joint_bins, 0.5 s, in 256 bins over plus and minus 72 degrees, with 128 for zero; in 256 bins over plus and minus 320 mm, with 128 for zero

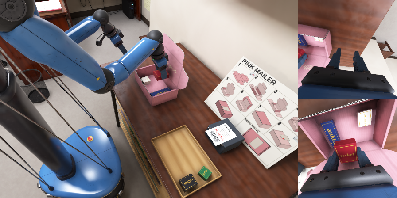R joints -25 22 80 -7 -90 28, 573 -11 121, 24 -1 -97, 5 100 0, 55. L joints 2 -12 125 1 -88 -2, 442 224 158, 43 0 -91, 1 100 0, 40. Torso joints 749. Base. Camera 172 -641 764, 30 58 -76, 90 -43 3

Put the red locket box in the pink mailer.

126 130 124 128 129 127 132 128 128 128 128 128 128 108 128 128 128 128
